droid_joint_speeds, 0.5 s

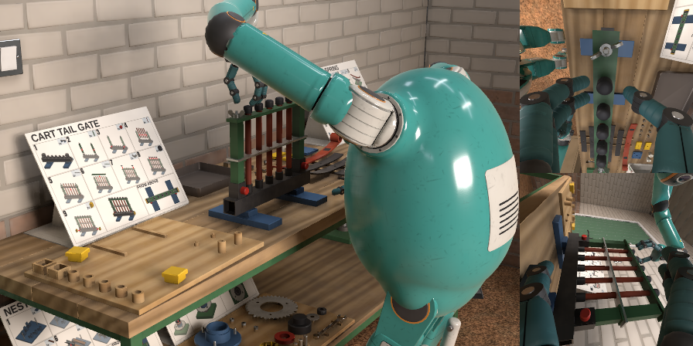R joints 68 79 -124 115 46 71 -10, 287 -174 963, 23 95 21, -24 -16 96, 126, tips 0 -75 146, 12 74 147, -12 74 147. L joints 121 49 -82 87 -61 95 65, 439 72 1176, -1 -1 -100, 100 1 -1, 40, tips 0 29 145, 12 -28 146, -12 -28 146. Torso joints 488. Base. Camera -721 1568 1523, 58 -77 -28, -80 -60 -1

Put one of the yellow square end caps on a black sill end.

[0.00, 0.00, 0.00, 0.00, 0.00, 0.00, 0.00, 0.00, 0.000, 0.000, 0.000, 0.000, 0.000, 0.000, 0.000, 0.000, 0.000, -0.05, 0.21, 0.09, -0.04, -0.04, 0.18, -0.61, 0.64, 0.000, 0.004, 0.000, 0.000, -0.007, 0.000, 0.000, -0.007, 0.000, 0.000, 0.000, 0.000, 0.000]
